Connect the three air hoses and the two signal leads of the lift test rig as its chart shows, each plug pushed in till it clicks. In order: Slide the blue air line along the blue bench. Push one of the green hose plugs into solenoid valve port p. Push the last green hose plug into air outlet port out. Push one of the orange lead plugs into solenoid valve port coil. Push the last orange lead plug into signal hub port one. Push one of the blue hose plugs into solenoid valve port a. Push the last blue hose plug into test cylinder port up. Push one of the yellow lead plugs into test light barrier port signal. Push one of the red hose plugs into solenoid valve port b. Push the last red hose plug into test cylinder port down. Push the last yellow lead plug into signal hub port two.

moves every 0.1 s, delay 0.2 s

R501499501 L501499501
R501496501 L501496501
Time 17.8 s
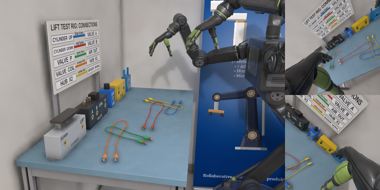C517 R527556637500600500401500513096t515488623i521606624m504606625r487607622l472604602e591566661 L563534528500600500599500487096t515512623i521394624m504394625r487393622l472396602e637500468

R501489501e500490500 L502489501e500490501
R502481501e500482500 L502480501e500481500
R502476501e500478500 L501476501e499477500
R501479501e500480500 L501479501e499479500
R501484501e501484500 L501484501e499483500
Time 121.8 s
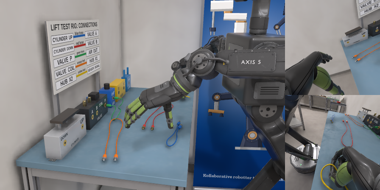C517 R564623628537591479449500414000t517540606i521549607m506545563r490543556l478542551e612541636 L503573419487597521599514499096t515512623i521394624m504394625r487393622l472396602e600523369

Rt501499501i499501499m500500502r500499502l500499501
Rt498487503i497516502m500498507r500499504l501498505
Rt497478502i497524502m500499507r500497507l501497506
Rt498479502i496524502m500500506r500498508l501499507
Rt500487501i498517500m500500506r500499505
Rt501494499i498508499r500500502
Rm500500503r500500501l500500501
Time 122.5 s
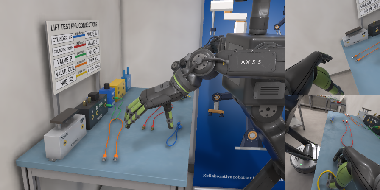C517 R564623628537591479449500414025t514519609i517573609m506544571r490540564l479539558e612541636 L503573419487597521599514499096t515512623i521394624m504394625r487393622l472396602e600523369

Rr500500501
hold
R500498500
R500490500
R500480499
R499472498500501500500
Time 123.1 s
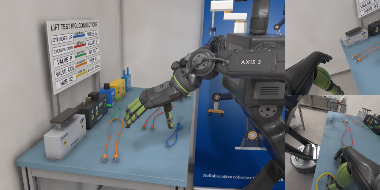C517 R564621628537591479450500414031t515515608i516579608m506543574r490540566l479539559e613541636 L503573419487597521599514499096t515512623i521394624m504394625r487393622l472396602e600523369

R498467496500503500500
R495463491500506500500e520503496
R492462488500509500500e518505496
R493469488499509500500
R494477491499507500500
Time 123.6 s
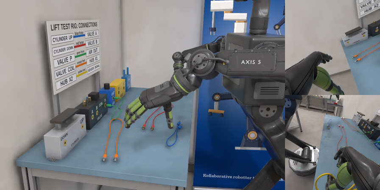C517 R561604625534591476442500418031t515515608i516579608m506543574r490540566l479539559e623542634 L503573419487597520599514499096t515512623i521394624m504394625r487393622l472396602e600523369

R496487495
R499495498
hold
hold
hold
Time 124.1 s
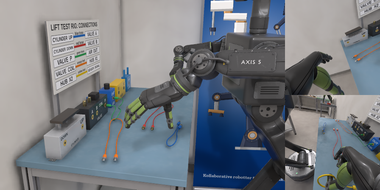C517 R560598622533591473437499422031t515515608i516579608m506544574r490540566l479539559e625542633 L503573419487597521599514499096t515512623i521394624m504394625r487393622l472396602e600523369

hold
R499507501t500495509i499509514
R498515503t500487516i499522517
R497520504t500475514i501521513
R497520504t498480507i501512503
R497518507t501487501i501506499
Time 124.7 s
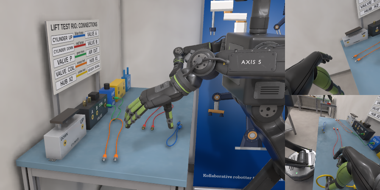C517 R559602623533590473437499422049t516506620i514596625m506544574r490540566l479539559e623542634 L503573419487597521599514499096t515512623i521394624m504394625r487393622l472396602e600523369

R497514511t500495499
R497507514
R497499516501501500500
R497487515501502500500
R497475512500504500500
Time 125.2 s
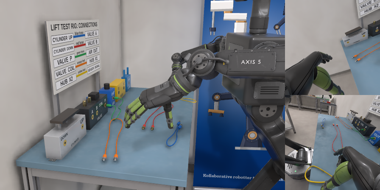C517 R558609629533591473437499422071t515488623i515606624m506544574r490540566l479539559e617541635 L503573419487597521599514499096t515512623i521394624m504394625r487393622l472396602e600523369

R497467507500505500500
R498463502500505500500e510504498
R498467500500504500500
R499475500500503500500
R500487500500502499500
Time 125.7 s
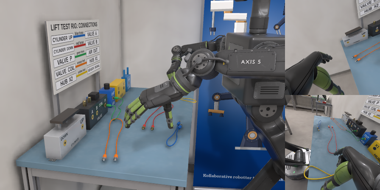C517 R556597633531591471432499427072t515488623i515606624m506544574r490540566l479539559e620542634 L503573419487597520599514499096t515512623i521394624m504394625r487393622l472396602e600523369

hold
hold
hold
R500499499
hold
hold
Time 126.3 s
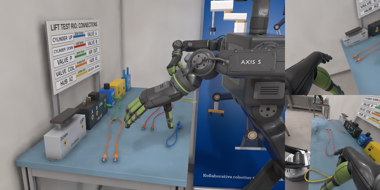C517 R556590633530590470430500429072t515488623i515606624m506544574r490540566l479539559e621542634 L503573419487597521599514499096t515512623i521394624m504394625r487393622l472396602e600523369

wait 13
R494497494500503501500
R487494487501506502500
R478491480501510504500
R472489474501514505500
R468487470502516505500
R467487469502516505500
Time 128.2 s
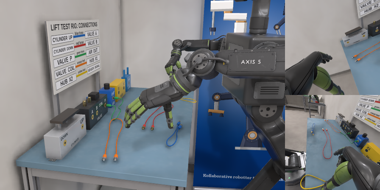C517 R548588627523592468422498437072t515488623i515606624m506544574r490540566l479539559e623542634 L503573419487597520599514499096t515512623i521394624m504394625r487393622l472396602e600523369

R467487469502516505500
R467487469503517505500
R467487469503517505500e495501501
R466487469503517505500
R466486468504517505500
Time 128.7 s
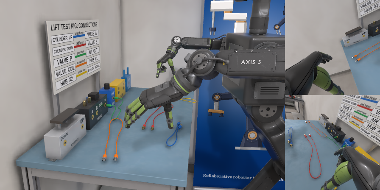C517 R530582611506595468408494463072t515488623i516606624m506544574r490540566l479539559e622542634 L503573419487597520599514499096t515512623i521394624m504394625r487393622l472396602e600523369

R467487468504517504500
R469488469504516504500
R471489471503515503500
R477490477502512503500
R484492485502509502500
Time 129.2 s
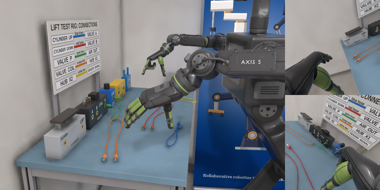C517 R512575595491597476401488491072t515488623i516606624m506544574r490540566l479539559e609538636 L503573418487597521599514499096t515512623i521394624m504394625r487393622l472396602e600523369

R492496493501505501500
R498498498
hold
hold
hold
